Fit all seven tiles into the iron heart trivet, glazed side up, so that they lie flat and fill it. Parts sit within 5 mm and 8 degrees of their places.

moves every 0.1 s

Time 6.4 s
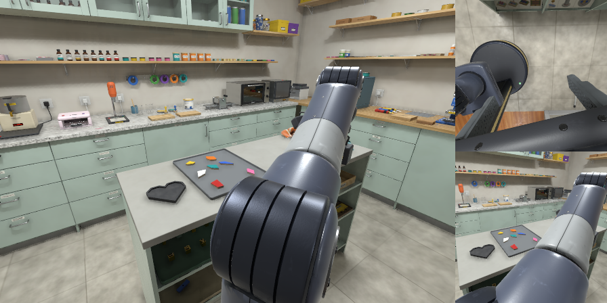C523 R554572356500600500565500576110e513539287 E451522

hold
R500498500
R500492500e500492500
R500484500e500483499
R499478500e500478500
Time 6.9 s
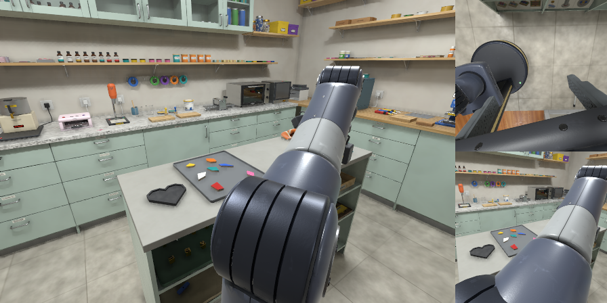C523 R554571356500600500565500576110e513540287 E451522

R499473500e501478501
R500472500e501479502
R500478500e500480501
R500481500e500480500
R499480500e500480500
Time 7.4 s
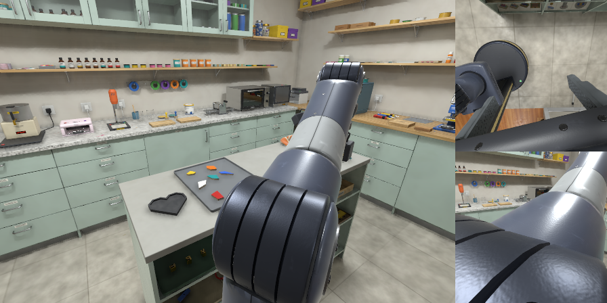C523 R554570356500600500565500576110e514540287 E451522

R499480499e500480500
R500480500e500480499
R500481500e500479500
R500485500e499479498
R499491500e499484498
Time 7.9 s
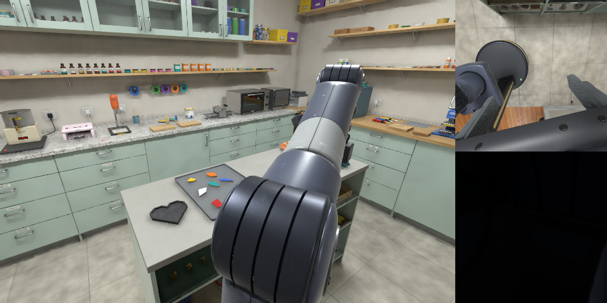C523 R554571356500600500565500576110e513540287 E451522

hold
hold
R500499499
hold
hold
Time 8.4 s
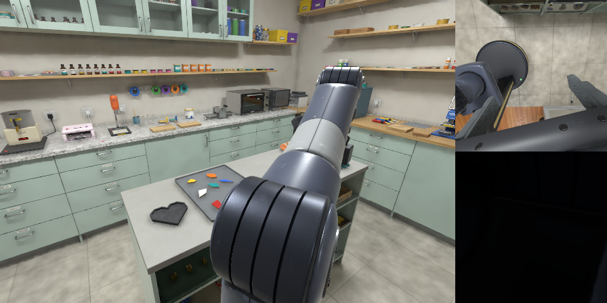C523 R554572356500600500565500576110e513539287 E451522

B501498500
B502491502
B504481503
B506472505
B508464506
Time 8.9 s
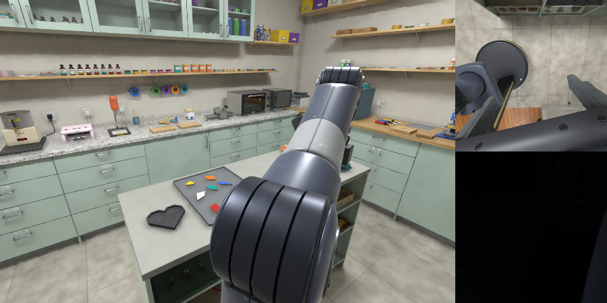C523 R554572356500600500565500576110e512539285 E451522

B509457507
B511449508
B512444510
B513440510
B514436511
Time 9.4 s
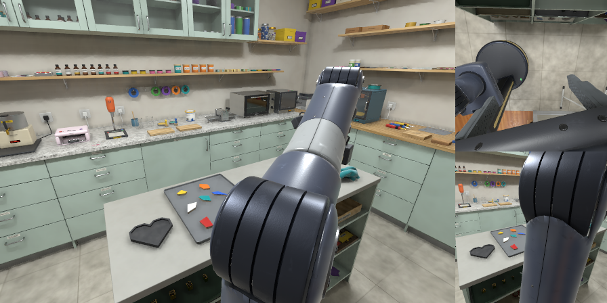C523 R554572356500600500565500576110e511539284 E451522

B515434511
B515432512
B515433511
B515434511
B514437511
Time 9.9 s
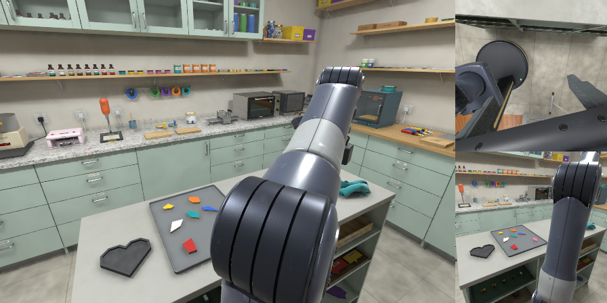C523 R554572356500600500565500576110e511539284 E451522

B513440510
B512445509
B511451508
B509459507
B507468506
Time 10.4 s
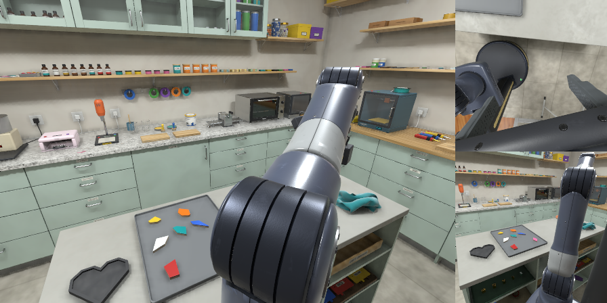C523 R554572356500600499565501576110e512539285 E451522

B505476504
B503485502
hold
hold
hold
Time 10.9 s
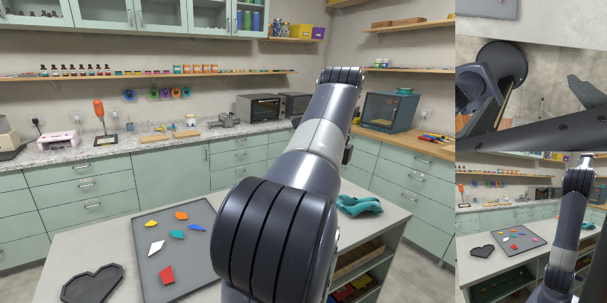C523 R554571356500600500565500576110e513539287 E451522

E509506
E533523
E564544
E590561
E596566
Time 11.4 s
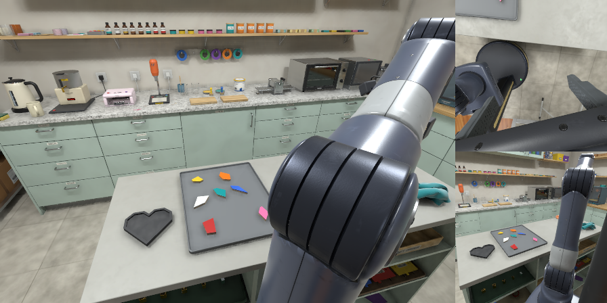C533 R587567338500600500583500556110e529535282 E467533

E581556
E550534
hold
hold
hold
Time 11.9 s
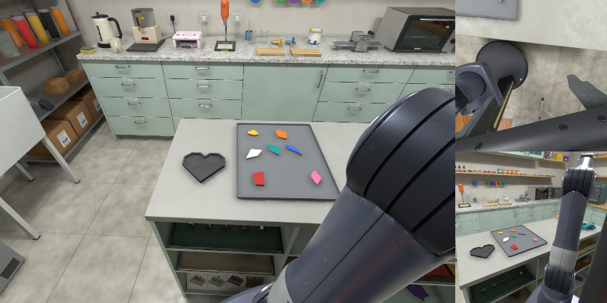C542 R611563317500600500594500535110e542531276 E480542

hold
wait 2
R496504506500494500500
R491509514500486500500
R484517525500475500500
R478524534500465500500
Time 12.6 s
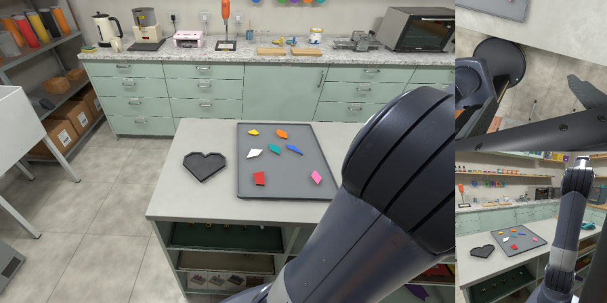C542 R607567323500600499584500554110e540531276 E480542

R475528539500459500500
R473529540500457500500
R472529540501457500500
R472530540501456500500
R474528538500459500500
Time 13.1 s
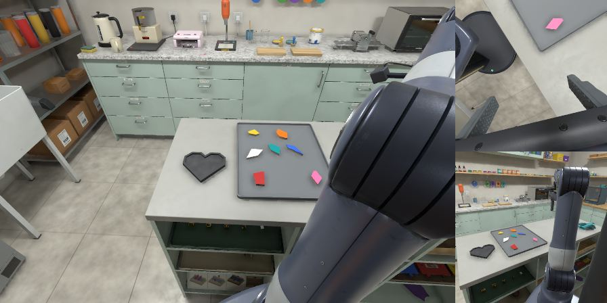C542 R592583344501600499520501598110e538531280 E480542

R476526537500461501500
R482520529501470501500
R489513518501481500500
R495506507501492500500
hold
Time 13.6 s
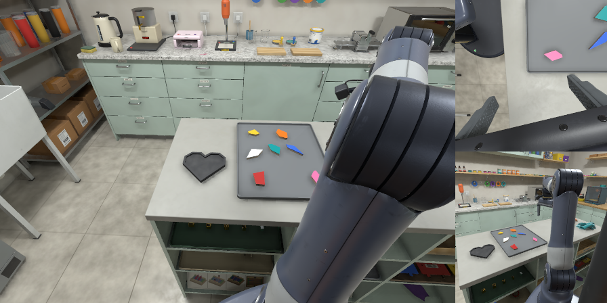C542 R584593357501600499473501596110e539532285 E480542

R500499500
R500499500500500500500
R499500500500500500485
R498504505500503500500
R496510512500506500475
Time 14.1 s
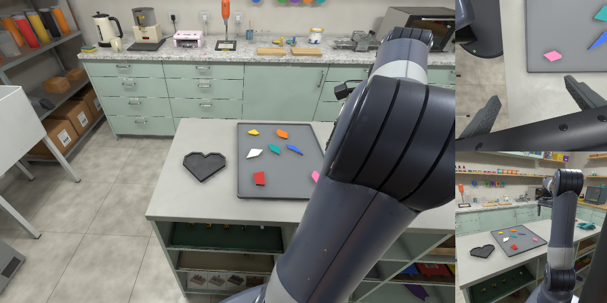C542 R583593358500600500475500597097e539532286 E480542

R494520524500511500500
R491528533500515500479
R489532538500517500500
R488534540500519500480
R489534541501519500500
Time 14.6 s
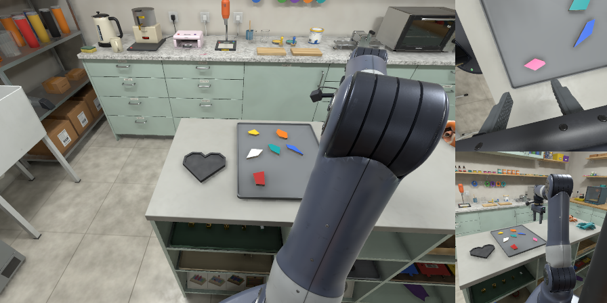C542 R578608375500600499502501600058e543536300 E480542

R489534541501519500482
R489533540501519500500
R489533539501519500500
R490534540501519500500
R490533540500519500500
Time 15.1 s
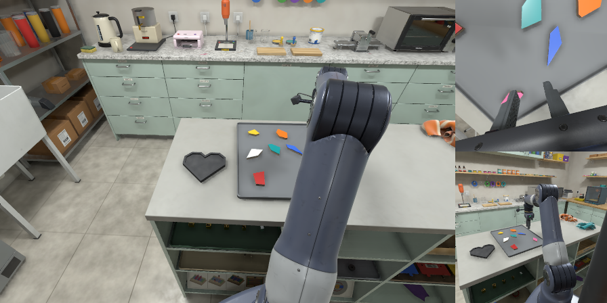C542 R572626397500600499537501593040e546547319 E480542

R489533540500519500500
R489530536501517500500
R492522526501512500500
R495514516501508500500
R498506507501504500500
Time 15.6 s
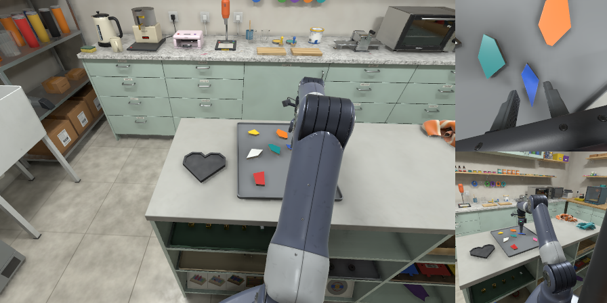C542 R568641413500600499561501579040e546561334 E480542

R499501501
hold
hold
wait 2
R501498499
hold
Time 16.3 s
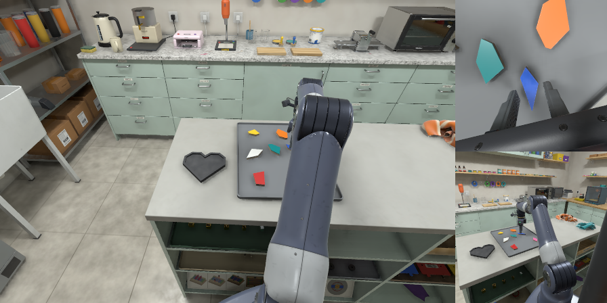C542 R567641414500600500561500579040e546561334 E480542

hold
hold
R500505499
R501511498
R501512498
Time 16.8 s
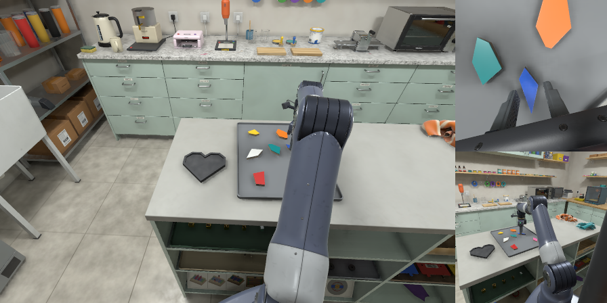C542 R568644413500600500562500579040e547561335 E480542

R500508499
hold
R500501499
R500500499500501500473
hold
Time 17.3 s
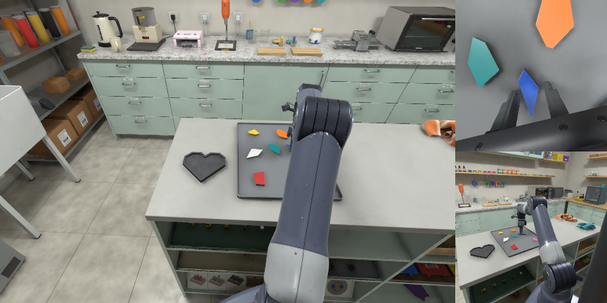C542 R568646413500600500562500578034e547562335 E480542

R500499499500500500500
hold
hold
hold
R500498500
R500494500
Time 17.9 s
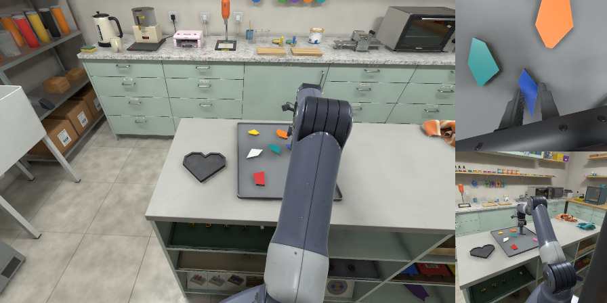C542 R568645414500600499562501579024e547562335 E480542

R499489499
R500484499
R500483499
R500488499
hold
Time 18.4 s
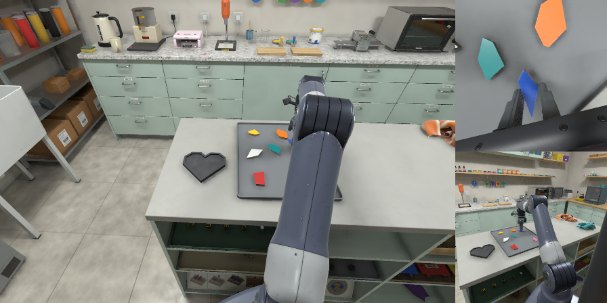C542 R568639413500600500562500579025e546561334 E480542

R500499499
hold
R499499499
R492498497
R481497495500501500500
R465496491500502500500
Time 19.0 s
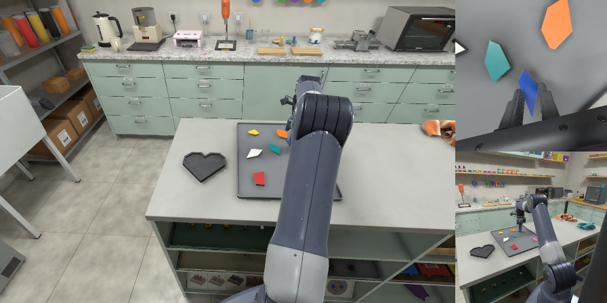C542 R564639413500600499562500578024e544559333 E480542

R451496488500503500500
R442496486500503500500
R440497485500503500500
R438499485500503500500
R438499485500503501500
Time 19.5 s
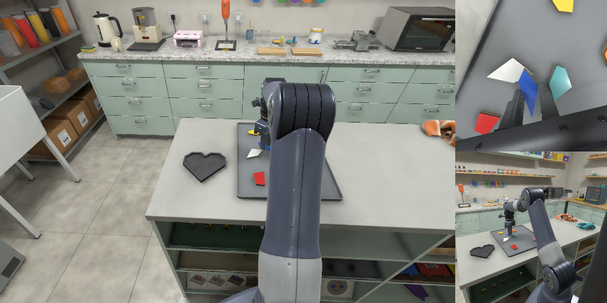C542 R534637405501600500567500575024e531550326 E480542

R438499486500503501500
R439499486500503501500
R439499485500503500500
R441499485500503500500
R440500485500503501500
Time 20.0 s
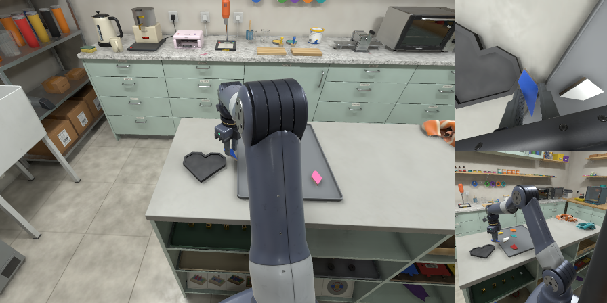C542 R501637398501600500571500571024e517547321 E480542

R439501485500503501500
R442504485500503501500
R445506486500503501500
R459505490
R475503494500501500500
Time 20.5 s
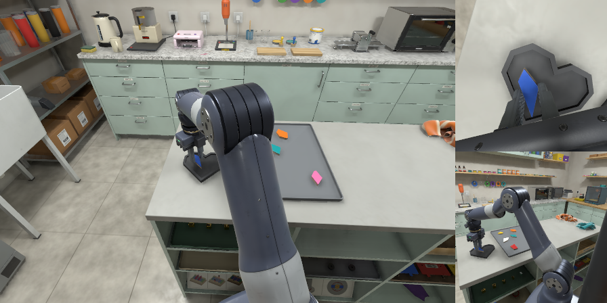C542 R472640390500600500574500567024e505549319 E480542

R489502497
R498500499
hold
hold
hold
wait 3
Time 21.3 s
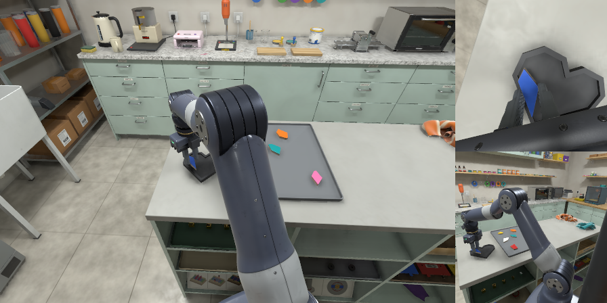C542 R469640390500600500575500566024e503550319 E480542

R503502499
R503505498
R502506499
R501506499
R499506499
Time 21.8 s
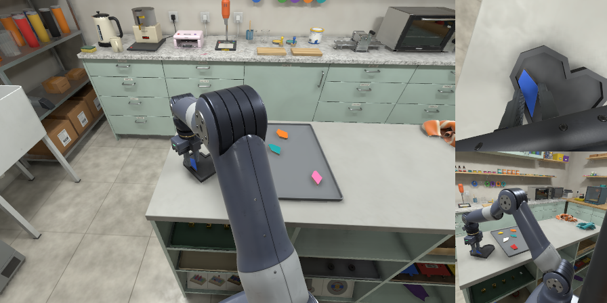C542 R470643389500600500575500566024e503550320 E480542

R497504499
hold
hold
hold
R501500499500501500515
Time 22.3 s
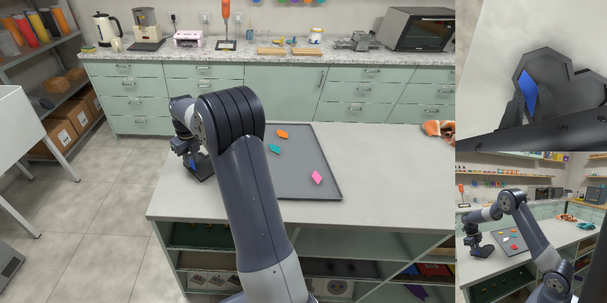C542 R469644389500600500575500566024e503550320 E480542

R501500499500500500506
hold
R500499500
hold
hold
hold
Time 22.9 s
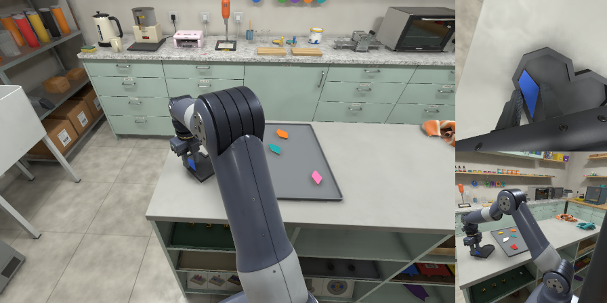C542 R468644389500600500575500566030e503551320 E480542

R501493499
R503488499500500501511
R509486498500497501500
R517487495500492500515
R530488491500484500500
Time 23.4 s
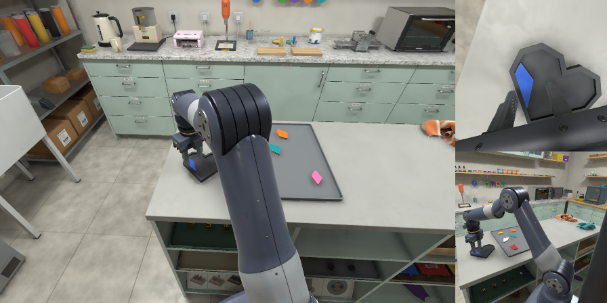C542 R472639388500600500571500570050e505548318 E480542

R543490488500478500511
R550493486500475500500
R551495485500474500512
R552497485500473499500
R552499485500473499503
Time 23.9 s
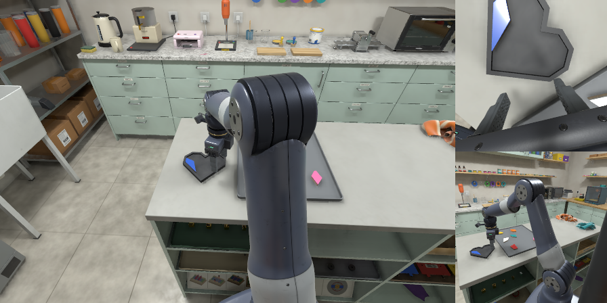C542 R497636382500600500532500595071e517540309 E480542

R553502485500473500500
R551504485500473500500
R550507486500473499500
R547509487500476499500
R536509489500482499500
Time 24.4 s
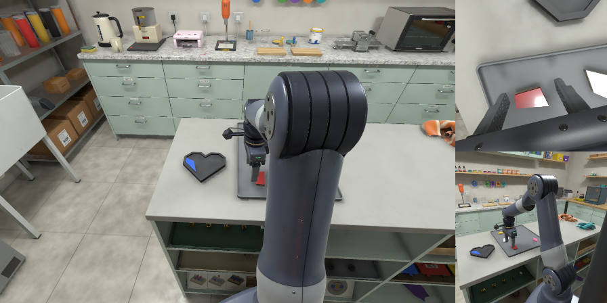C542 R524639375500600500484500599073e527536303 E480542

R522506493500488499500
R509503497500494500500
R503501499500498500500
hold
hold
